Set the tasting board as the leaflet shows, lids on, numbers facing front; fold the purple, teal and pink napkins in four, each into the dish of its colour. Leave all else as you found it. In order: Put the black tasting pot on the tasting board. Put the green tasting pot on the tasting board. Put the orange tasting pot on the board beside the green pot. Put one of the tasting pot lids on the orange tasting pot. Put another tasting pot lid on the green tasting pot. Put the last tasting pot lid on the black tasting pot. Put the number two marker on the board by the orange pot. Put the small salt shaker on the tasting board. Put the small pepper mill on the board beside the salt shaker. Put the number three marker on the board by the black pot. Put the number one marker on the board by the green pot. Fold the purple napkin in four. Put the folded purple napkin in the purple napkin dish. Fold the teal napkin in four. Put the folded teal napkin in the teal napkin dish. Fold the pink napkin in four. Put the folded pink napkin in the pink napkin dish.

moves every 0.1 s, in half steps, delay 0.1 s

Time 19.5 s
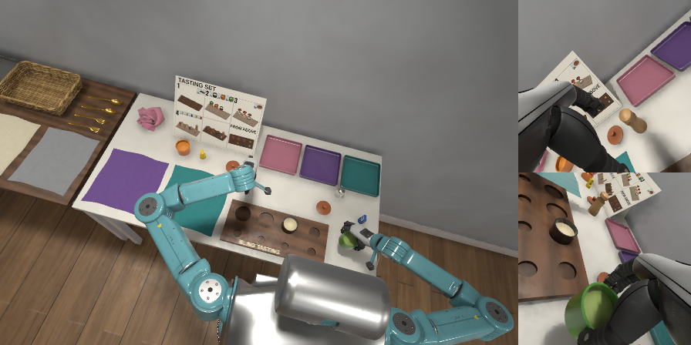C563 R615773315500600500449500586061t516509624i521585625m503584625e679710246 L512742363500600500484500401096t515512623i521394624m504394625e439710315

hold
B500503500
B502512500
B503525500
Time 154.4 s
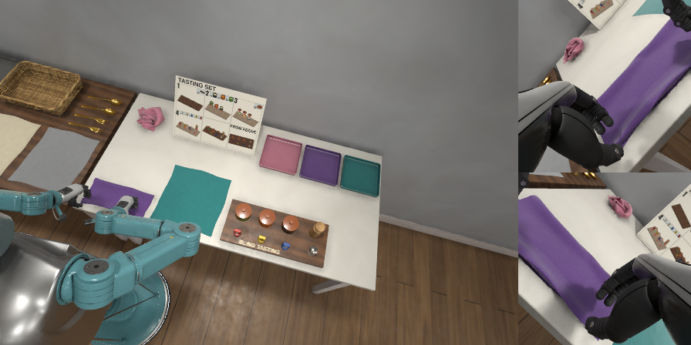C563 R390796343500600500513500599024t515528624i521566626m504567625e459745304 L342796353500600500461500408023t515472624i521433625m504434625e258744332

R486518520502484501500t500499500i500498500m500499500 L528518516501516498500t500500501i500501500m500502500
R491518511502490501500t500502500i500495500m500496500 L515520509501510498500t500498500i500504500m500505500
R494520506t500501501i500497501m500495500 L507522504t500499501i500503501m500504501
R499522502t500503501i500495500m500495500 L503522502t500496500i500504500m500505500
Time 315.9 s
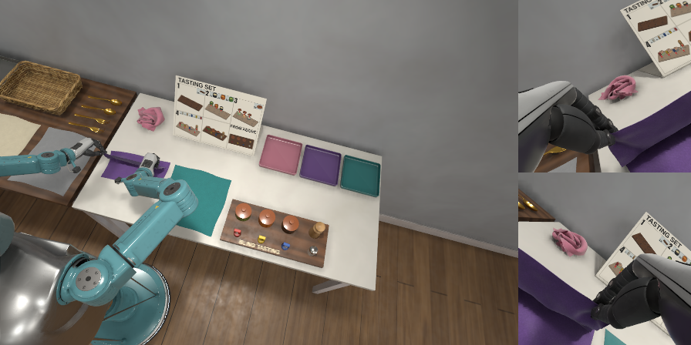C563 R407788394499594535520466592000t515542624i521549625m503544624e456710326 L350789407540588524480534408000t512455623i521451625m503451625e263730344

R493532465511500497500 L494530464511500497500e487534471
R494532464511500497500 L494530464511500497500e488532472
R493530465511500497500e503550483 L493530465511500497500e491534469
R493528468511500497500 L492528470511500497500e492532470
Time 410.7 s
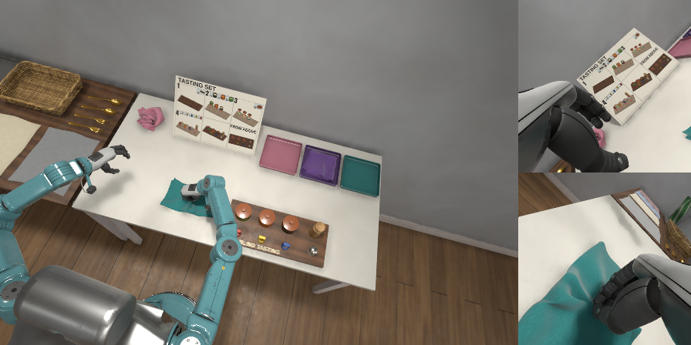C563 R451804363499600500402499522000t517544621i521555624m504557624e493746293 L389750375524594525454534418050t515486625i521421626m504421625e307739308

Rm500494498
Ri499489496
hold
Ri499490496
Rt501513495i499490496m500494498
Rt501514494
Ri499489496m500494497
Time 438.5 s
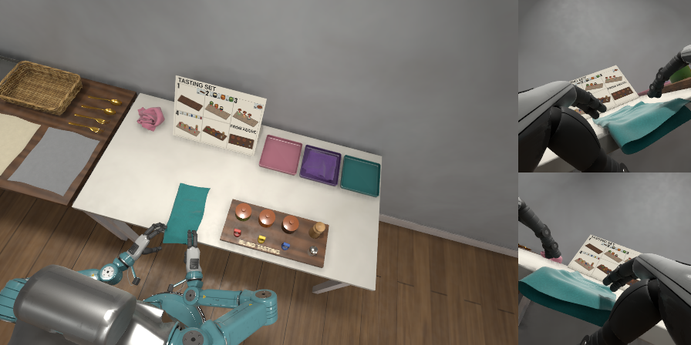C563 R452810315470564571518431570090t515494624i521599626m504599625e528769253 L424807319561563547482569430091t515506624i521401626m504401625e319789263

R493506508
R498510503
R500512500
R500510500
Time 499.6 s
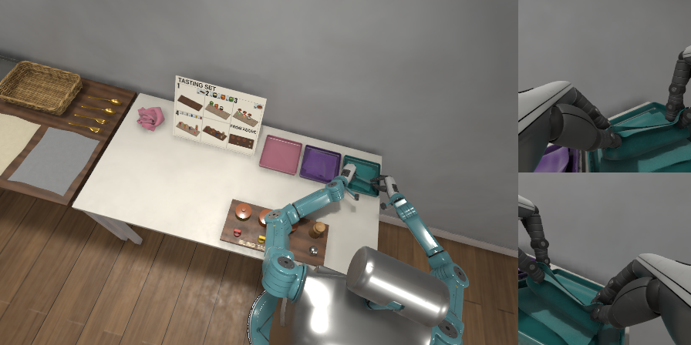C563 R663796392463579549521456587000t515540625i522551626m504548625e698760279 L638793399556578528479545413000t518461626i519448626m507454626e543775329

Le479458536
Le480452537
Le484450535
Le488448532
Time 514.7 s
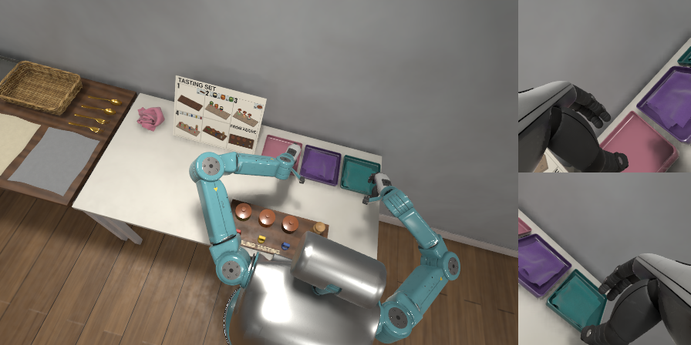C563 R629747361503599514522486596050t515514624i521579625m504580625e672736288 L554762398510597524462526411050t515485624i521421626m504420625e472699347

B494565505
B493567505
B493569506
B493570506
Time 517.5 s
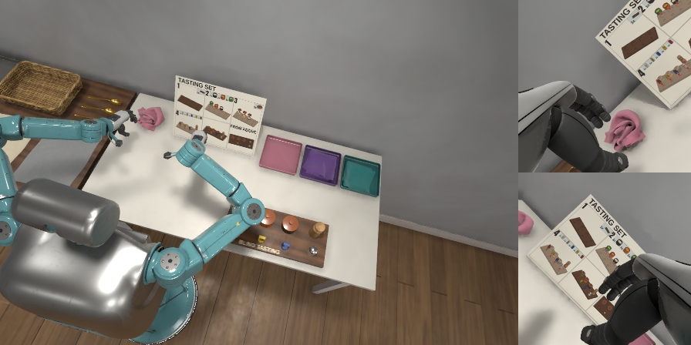C563 R461747395502599514513486598050t515514624i521579625m504580625e511736326 L384762426508597525470526408050t515485624i521421626m504420625e307699367

hold
L498508503
L499516509503500499500
L496532519504500498500
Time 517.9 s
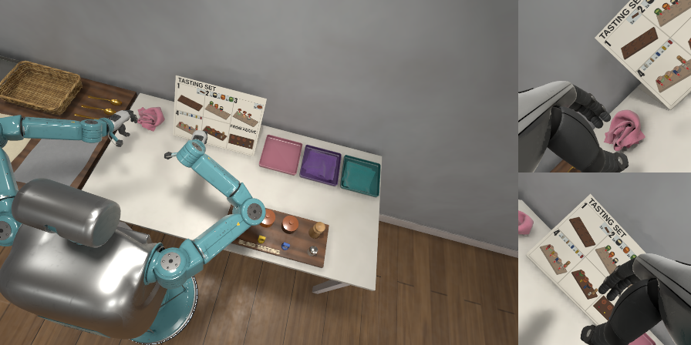C563 R461747395502599514513486598050t515514624i521579625m504580625e511736326 L384763426508597525470526408050t515485624i521421626m504420625e307699368

L494544526505502499500
L492552530506502497500
L493556531506502497500
L491558532508502498500e505544512
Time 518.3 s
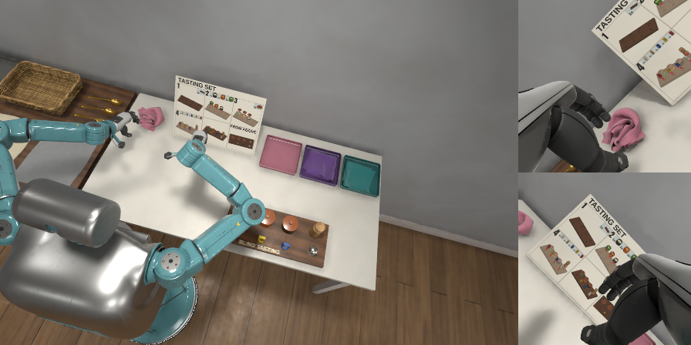C563 R461747395502599514513486598050t515514624i521579625m504580625e511736326 L383771431509596528470529409050t515485624i521421626m504420625e307706370

L492556533508502498500e506540510
L493554531508500498500e508540510
L493550528506500497500
L495538520506502497500
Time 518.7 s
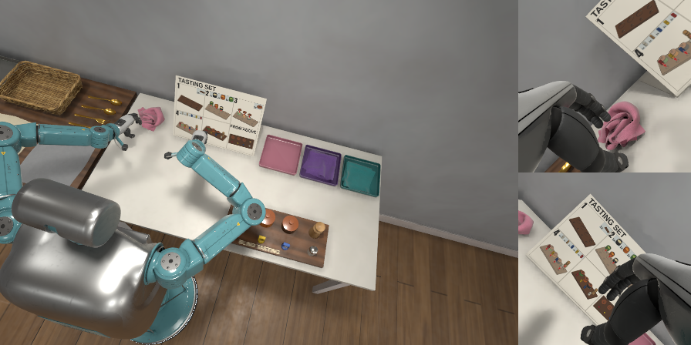C563 R461747395502599514513486598050t515514624i521579625m504580625e511735326 L381783438511594533470535411050t515485624i521421626m504420625e308715372

L497524512
L499510506
hold
hold
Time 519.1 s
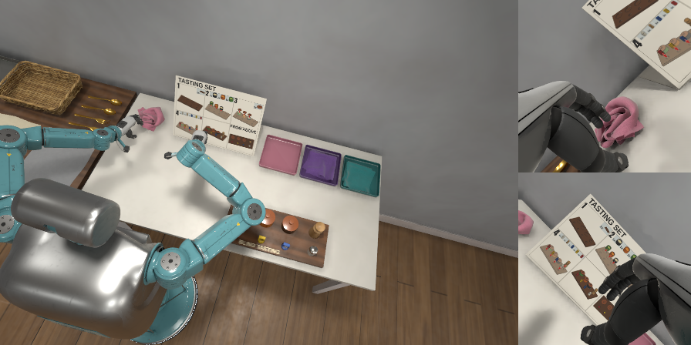C563 R461747395502599514513486598050t515514624i521579625m504580625e511735326 L381788441512593535469537413050t515485624i521421626m504420625e308720373

L500500504497498501500m500501500
L503502511495496501500t500498500i500502500m500502500
L507504520488494505500t501495500i500503500m500501500
L508504530481492505500t500498500i500502500m500502500
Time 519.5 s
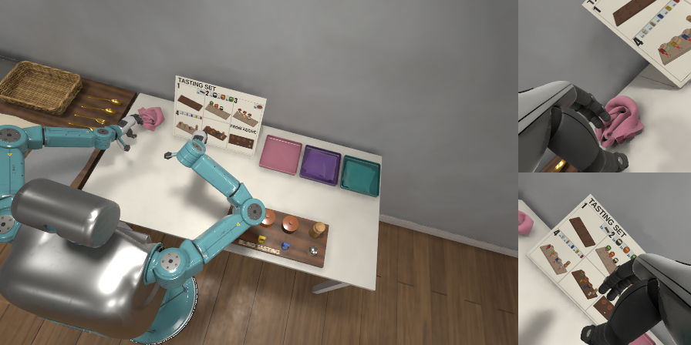C563 R461747395502599514513486598050t515514624i521579625m504580625e511735326 L381789442511593534470536411049t515485624i521421626m504421625e310720373

L511504541475488506500t500497500i500502500e555486516
L513506545472488509500t500492499i500506499m500504499e564498517
L513506540474488508500t500498500i500503500m500504500
L511506532481490505500t500495499i500504499m500502499
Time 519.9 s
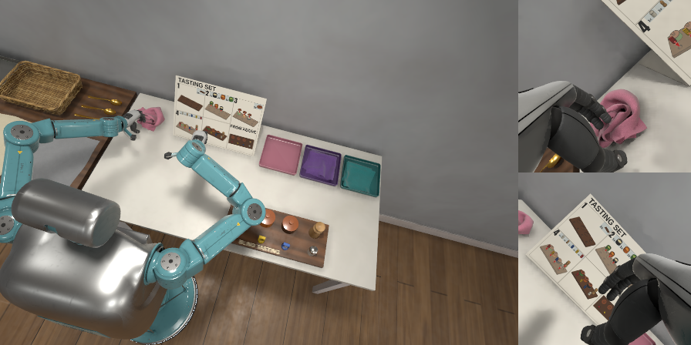C563 R461747395502599514513486598050t515514624i521579625m504580625e511736326 L382790449505598518476519405042t515481624i521425625m504423625e321717377

L508516521486494504500t500502500i500499500m500501500
L504522514492496502500
L502526508
L500528504
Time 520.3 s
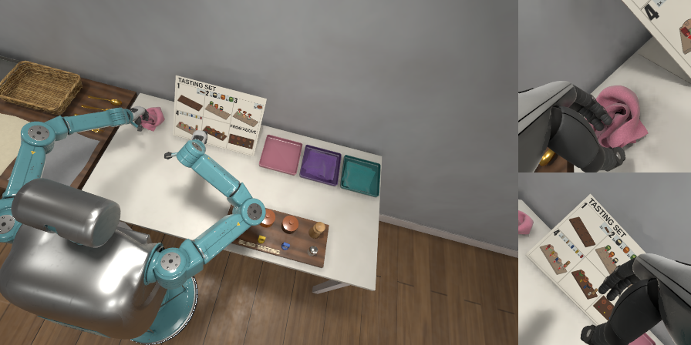C563 R461747395502599514513486598050t515514624i521579625m504580625e511735326 L384793454501600507480507402037t515479624i521427625m504426625e330720378

L500528504
L501528503
L501524503
L500520500
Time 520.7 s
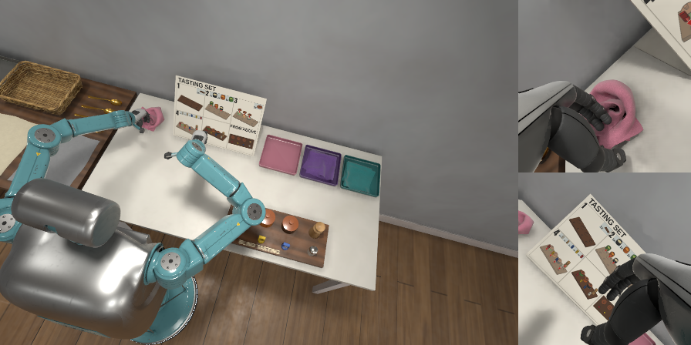C563 R461747395502599514513486598050t515514624i521579625m504580625e511736326 L384799455501600507481507402039t515480624i521426625m504426625e332724379

L499510502
L500504500
hold
hold
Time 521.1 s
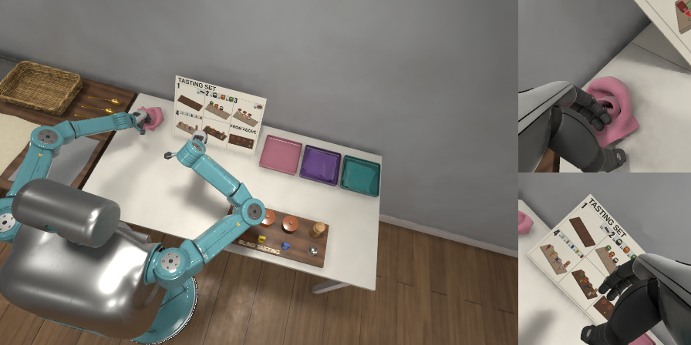C563 R461747395502599514513486598050t515514624i521579625m504580625e511736326 L384802455501600507481507402039t515480624i521426625m504426625e333726379

hold
Lt500496500i500504500m500504500
hold
Lt500500501i500499500m500499500
Lt500495499i500503500m500501500
Lt500499500i500501500
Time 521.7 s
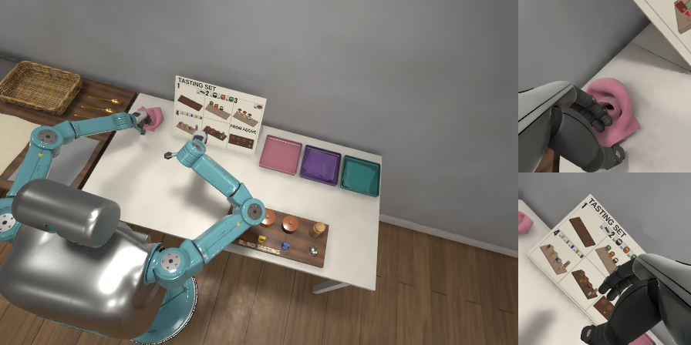C563 R461747395502599514513486598050t515514624i521579625m504580625e511736326 L384802455501600507481507402033t515477624i521429625m504429625e333726379

Lt500495499i500503500
Lt501491498i500505499m500503499
Lt500501500i501500500m500499500
Lt500496499i500503499m500502500
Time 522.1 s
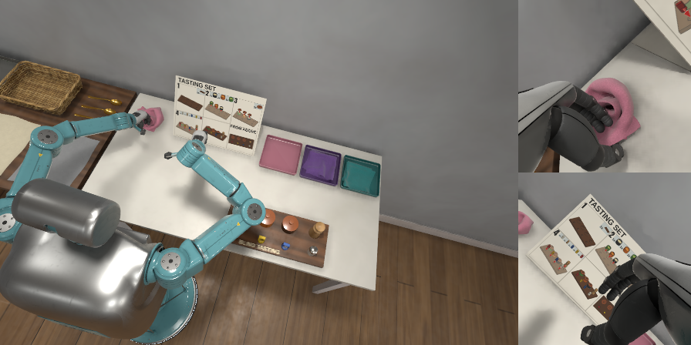C563 R461747395502599514513486598050t515514624i521579625m504580625e511736326 L384802455501600507481507402027t515472623i521432625m504430625e333726379

Lt499503502i500499501m500500501
Lt500500501i500502501m500503501
Li500499500m499500500
Lt501490497i500507498m500504499
Lt500500501i500501500m500502500
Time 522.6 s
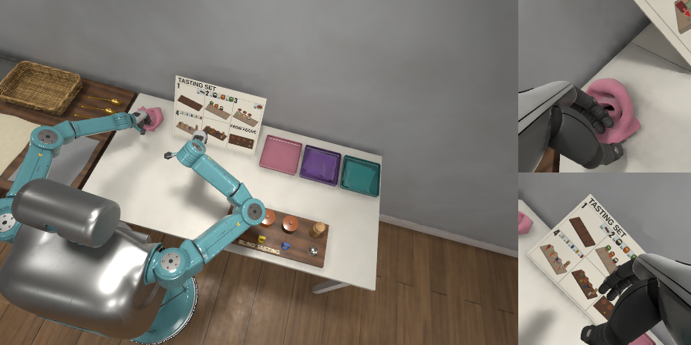C563 R461747395502599514513486598050t515514624i521579625m504580625e511736326 L384802455501600507481507402025t515472624i521433625m504432625e333726379

Lt500498501i500502501m500504501
Lt499501501i500501501m500504500
Li500501500m500501500
Lt500493498i500504499m500502499
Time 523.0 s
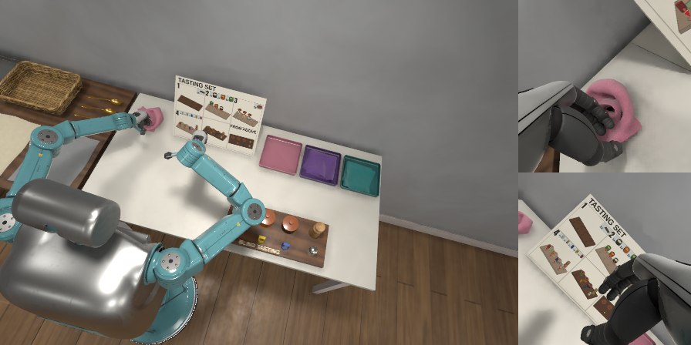C563 R461747395502599514513486598050t515514624i521579625m504580625e511736326 L384802455501600507481507402019t515469625i521436625m504435626e333726379

Lt500498500i500502500m500502500
Lt500497500i500504500m500505500
hold
Li500501500m500501500
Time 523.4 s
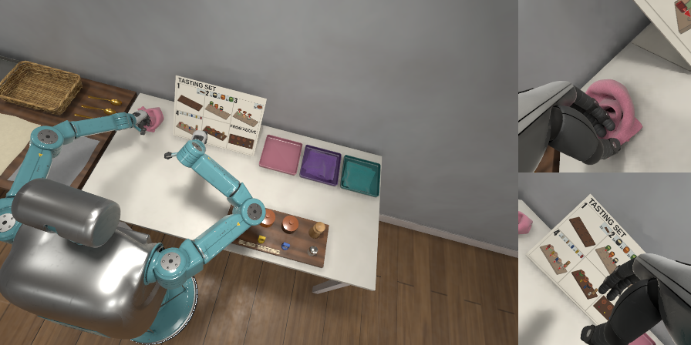C563 R461747395502599514513486598050t515514624i521579625m504580625e511736326 L384802455501600507481507402012t515465624i521439625m504438625e333726379

Lt501491497i500506498m500502499
Lt502484494i499510496m500505498
Lt502478491i499514495m500507497
Li499511496
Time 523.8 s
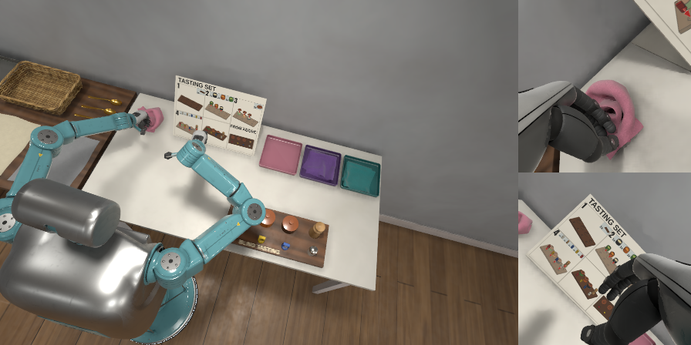C563 R461747395502599514513486598050t515514624i521579625m504580625e511736326 L384802455501600507481507402000t516458622i521445623m504441624e333726379

Lt502486494m500504498
Lt503487494i499512495m500503499
Lt500509504i501498502m500497503
Lt500505504i501500502m500500503
Li501502501m500501502
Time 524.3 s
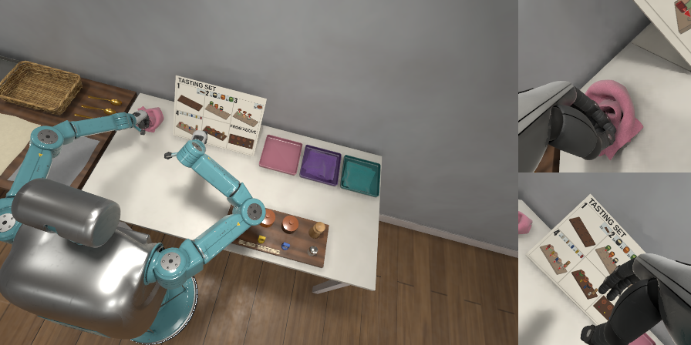C563 R461747395502599514513486598050t515514624i521579625m504580625e511736326 L384802455501600507481507402000t515454621i520445624m504446623e333726379

Lt500499501i500505500m500504500
Lt501496500i500506499m500505500
Lt501495500i500506499m500505500
Li500506499m500505500
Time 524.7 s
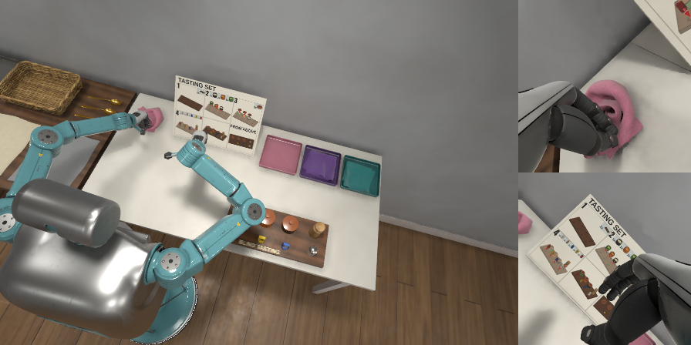C563 R461747395502599514513486598050t515514624i521579625m504580625e511736326 L384802455501600507481507402000t515458624i521447626m504447625e333726379

Lt501494498i499504498m500501499
Lt502484494i498511495m501505497
Lt503474489i498516493m501508496
Lt504471487i498518492m501509496
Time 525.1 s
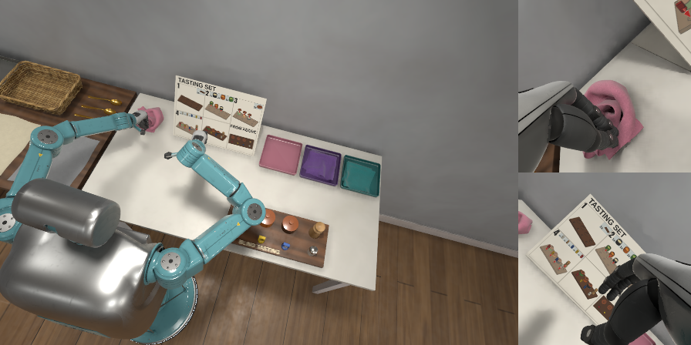C563 R461747395502599514513486598050t515514624i521579625m504580625e511736326 L384802455501600507481507402000t514458625i521451625m504451625e333726379

hold
hold
L500492500t505471487
L500482500
L500468500
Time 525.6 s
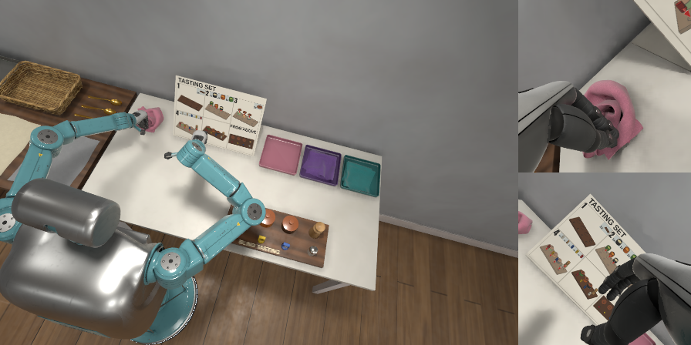C563 R461747395502599514513486598050t515514624i521579625m504580625e511736326 L384801455501600507481507402000t513458625i521453624m505452625e333726379

L499458497
L500450493
L500444488
L500440484t502499500i500497501m499498500
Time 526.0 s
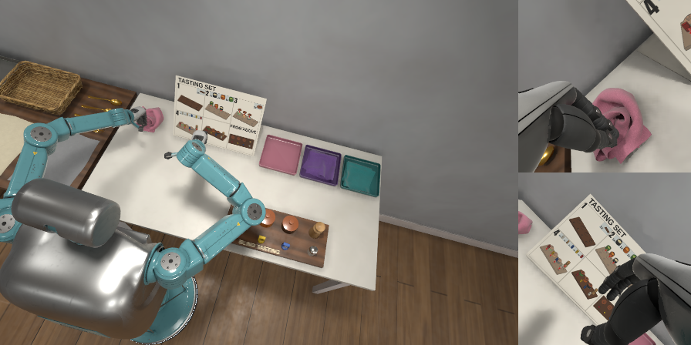C563 R461747395502599514513486598050t515514624i521579625m504580625e511736326 L384793454501600507481507402000t513457625i521453625m505452625e330721378

L499442483e481458493
L498454487t502499499e487466495
L500470493t502493497i499504498m500501499e493480496
L499486497t502490496i499506497m500503498
